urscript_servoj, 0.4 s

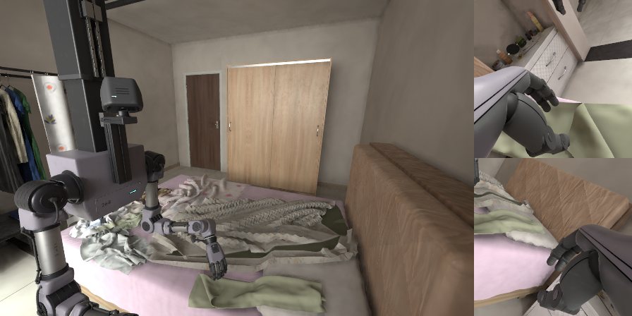R joints 3 7 99 56 -56 -54, 526 -159 627, 34 34 -88, 62 62 48, 39, tips 15 20 124, 23 74 125, 5 74 125, -13 74 122, -34 75 109. L joints -9 -4 114 24 -73 -42, 415 171 595, 7 -7 -100, -76 64 -10, 45, tips 15 -17 125, 23 -77 125, 5 -77 126, -13 -77 122, -34 -77 110. Torso joints 278. Base. Camera 817 -512 1380, -37 89 -25, 92 39 1
servoj([0.0477, 0.1154, 1.7339, 0.9795, -0.9824, -0.9509]) # right
rq_move(150) # right
set_thumb([0.015, 0.020, 0.124]) # right
set_index([0.023, 0.074, 0.125]) # right
set_middle([0.005, 0.074, 0.125]) # right
set_ring([-0.013, 0.074, 0.122]) # right
set_little([-0.034, 0.075, 0.109]) # right
servoj([-0.1490, -0.0675, 1.9861, 0.4212, -1.2736, -0.7303]) # left
rq_move(136) # left
set_thumb([0.015, -0.017, 0.125]) # left
set_index([0.023, -0.077, 0.125]) # left
set_middle([0.005, -0.077, 0.126]) # left
set_ring([-0.013, -0.077, 0.122]) # left
set_little([-0.034, -0.077, 0.110]) # left
set_torso([0.278])
set_base([0.000, 0.000, 0.0000])

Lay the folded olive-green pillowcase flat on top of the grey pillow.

set_index([0.022, 0.074, 0.125]) # right
set_ring([-0.013, 0.075, 0.122]) # right
servoj([-0.1294, -0.0725, 1.8649, 0.3939, -1.2070, -0.7676]) # left
rq_move(150) # left
set_thumb([0.015, -0.019, 0.125]) # left
set_index([0.023, -0.075, 0.125]) # left
set_middle([0.005, -0.075, 0.126]) # left
set_ring([-0.013, -0.076, 0.122]) # left
set_little([-0.034, -0.076, 0.110]) # left
